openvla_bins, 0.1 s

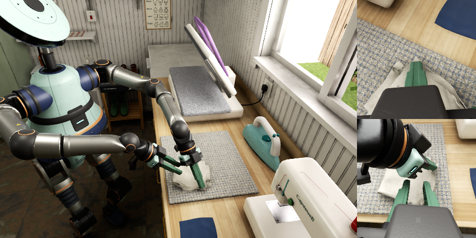R -1 185 886, 70 47 54, 13 66 -74, 24. L 88 252 903, 36 93 11, -77 36 -52, 0. Camera 1662, 1 -81 -58

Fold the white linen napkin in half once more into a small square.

128 128 128 128 128 128 77 132 122 126 128 128 128 0
